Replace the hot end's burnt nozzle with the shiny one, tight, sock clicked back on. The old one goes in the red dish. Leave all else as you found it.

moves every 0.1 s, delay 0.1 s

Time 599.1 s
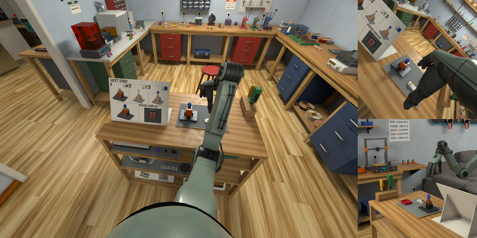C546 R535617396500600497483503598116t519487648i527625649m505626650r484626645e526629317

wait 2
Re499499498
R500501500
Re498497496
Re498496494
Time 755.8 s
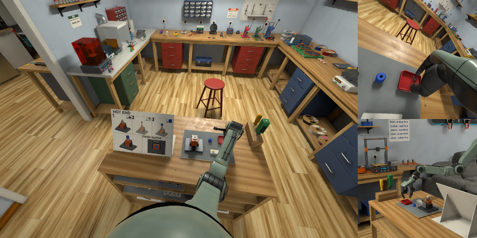C546 R580698399499600498539502592018t520531649i520582650m508553590r487549580e529649294

R485492485500488501500
R484498484500488501500
R483501484500489501500
R482502483499489501500
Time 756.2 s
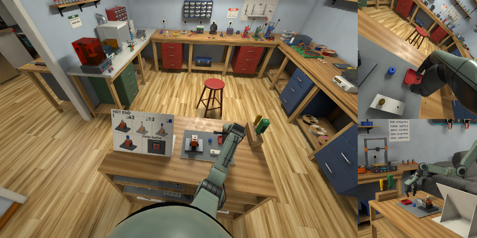C546 R573695393500600498522502598018t520531649i520582650m508553590r487549580e527654288

R482502483499488500500
R482502484500488500500
R482503484499488501500
R483504484499488501500
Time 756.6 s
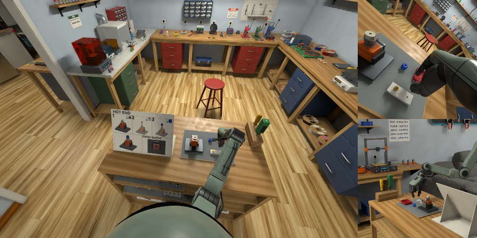C546 R565696385501600498504502600018t520531649i520582650m508553590r487549580e524658282

R485507486500489501500
R487510487500489501500
R490510491499491500500
R493510494499494500500
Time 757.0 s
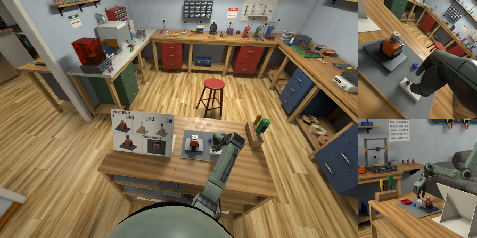C546 R559699379501600498487502599018t520531649i520582650m508553590r487549580e522660278

R496507497500497501500
R499502499500499501500
hold
hold
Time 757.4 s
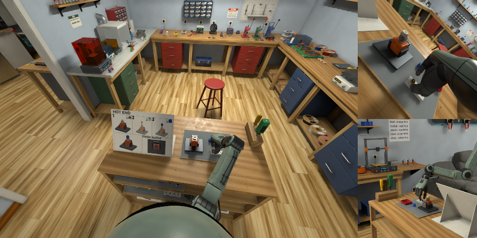C546 R558702378500600498482502598018t520531649i520582650m508553590r487549580e522660277

R500503500t500501500i500498500
R500506500t500504499i501495499m500500499r500500499
R500508500t500501500i500498500m499500500r500499500
R500507500
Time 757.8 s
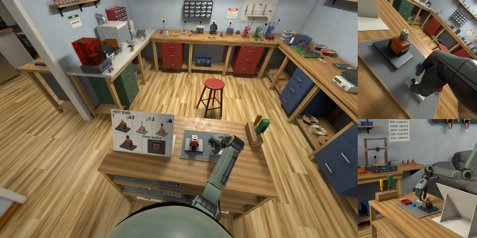C546 R558703378500600497482503598015t520533648i520580650m508553589r487549579e522660277

R500506500t500502500i500497500m500500499r500500499
R500504500t500500501i500499500m501500500r500501500
Rt499500500i500499500m500500501
Rt500505499i501495499m500500499r500500499
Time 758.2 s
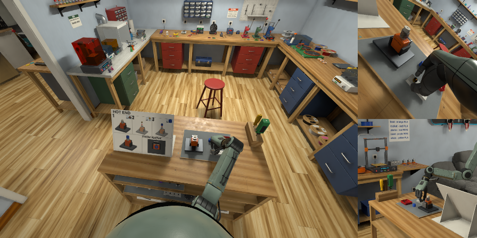C546 R558706378500600497482503598014t520533649i520578650m508553589r487549579e522661277

Rt500502500i500499500m499500500r500499500
Rt500504500i500496500
Rt500503501i500497501m500500501r500500501
Rt500504500
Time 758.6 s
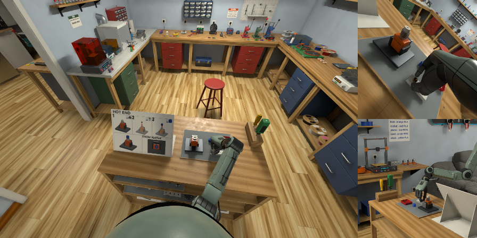C546 R558706378500600497482503598009t520536649i521576650m508552589r487548579e522661277

Rt500505500i501496500
Rt500504499i501496499
Rt500508498i501492498m500500497r500500498
Rt501511496i502488496m500500496r500500496
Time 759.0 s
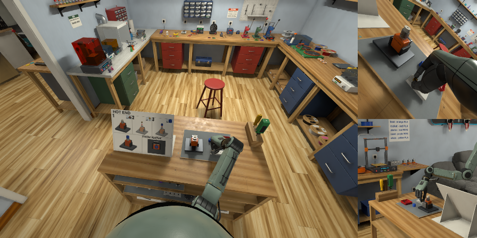C546 R558706378500600497482503598003t520541649i522572650m508553589r487548580e522661277

Rt501512497i502487496
Rm500500496r500500496
R499500499m500500496r500500497
Rt502510497m500500496r500500497
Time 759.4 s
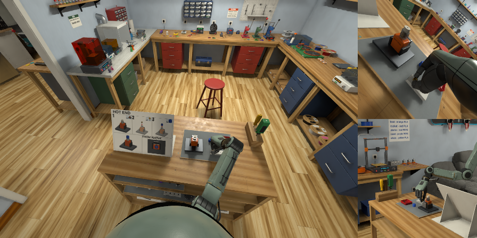C546 R558706378500600498483502598000t519542648i522571650m508553584r487549575e521661277

Rt501508497i501489496m500500496r500501497
Rt501506498i501491497m500500496r500501497
Rt501505499i501492498r500501497
Rt502507498i502489497m500500497r500501497
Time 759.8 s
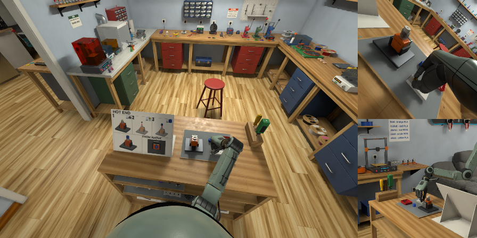C546 R558706378500600498483502598001t519542648i521571650m508553579r487549571e521661277

R500498500t502510497i502487496m500501497
R500496500t501509497i502489496r500501498
R500493500t501506498i502491497r499502499
R500491500
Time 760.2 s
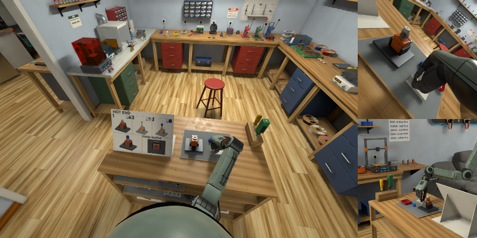C546 R557705378500600497483503598002t519541648i522570650m508554576r487551568e521661277

R500490500t501509497i501491497
R500488500t502512497i501490497
R500486500i501489497
R500485500
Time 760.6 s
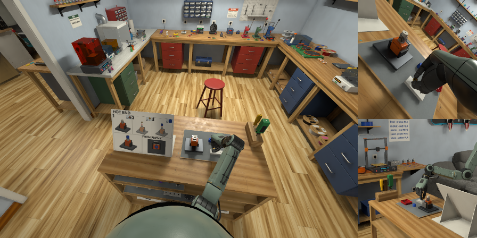C546 R557700378500600498482502598002t519542648i522570650m508554576r486552568e522660278

R500487500500496500500
R499488500500492500500t501508498i501491497
R498486501499488500500t501506499i501494498
R497482502499485500500t501504499i501495498m500500501r500499500
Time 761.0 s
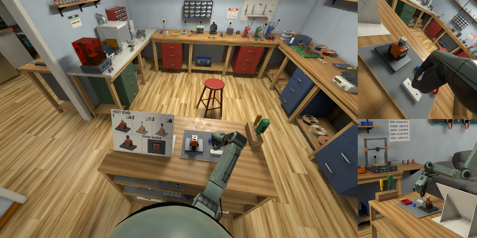C546 R557694378501600498474502597002t519541649i521570650m508554576r486552568e524658281

R496481502500484501500t501503499i500497499m500500502r501499502
R495482502500483501500t501502499i500498499m500499504r501498503
R494484502500483500500t501503499m500499504r500498504
R493485503500483500500t501506498i501494498
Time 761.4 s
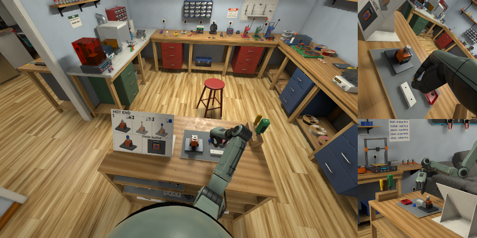C546 R555686379501600498451502587003t520540649i521571650m508553579r487550570e529654287

R492486504499483500500t501510497i501491497m500501500r500501500
R490487505499483501500t502512497i502488497m500501498r500501498
R488487505500484501500m500500497r500501497
R486487506500484500500i502488496m500500497r500501497
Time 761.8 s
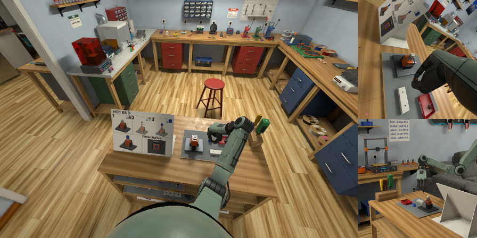C546 R551680381502600498430503571002t520542648i521570650m508554579r486551570e532648294

R484487507500483500500t501510497i501489496
R483488507499483501500t501507498i501493498m500501498
R483491508499483500500t501506498i501495498
R484493508500484500500t501505499m499500500
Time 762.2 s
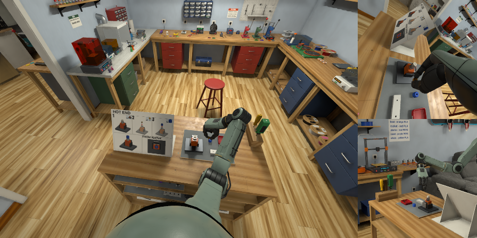C546 R544674384502600498414503550002t520541649i521570650m508554576r486552568e532642302

R484496508500484501500t501504499i501496499m500499501r500500501
R484498508500483500500t501506498i501494498m500499502r500499501
R483499508500483500500t501511497i501490497
R482500507500484500500m500501500
